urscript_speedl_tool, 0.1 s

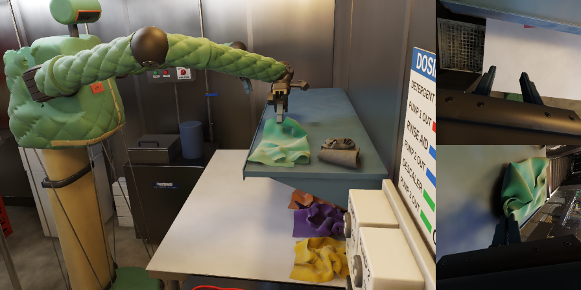R 184 354 1160, -16 65 -74, -15 -76 -64, 4. L 132 372 1790, 23 97 -7, -28 0 -96, 46. Base. Camera 1646, -3 34 94, 100 8 0

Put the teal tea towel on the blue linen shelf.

speedl(in_tool([-0.003, -0.060, 0.004, -0.03, -0.01, 0.02]), a=5) # right
rq_move(255) # right
speedl(in_tool([0.000, 0.000, 0.000, 0.00, 0.00, 0.00]), a=5) # left
rq_move(124) # left
set_base([0.000, 0.000, 0.00])
